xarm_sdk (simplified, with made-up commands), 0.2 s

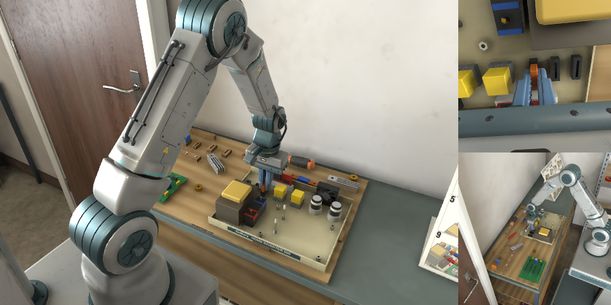R 530 -35 44, -1 0 -100, -6 100 0, 8. Base. Camera -158 -390 702, 67 47 -57, 56 -83 -2
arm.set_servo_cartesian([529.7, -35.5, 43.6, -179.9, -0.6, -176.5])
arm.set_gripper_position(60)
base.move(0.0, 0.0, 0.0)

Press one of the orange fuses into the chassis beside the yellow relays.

arm.set_servo_cartesian([528.8, -35.0, 42.5, -179.9, -0.6, -176.5])
arm.set_gripper_position(168)
base.move(-0.1, 0.0, 0.0)
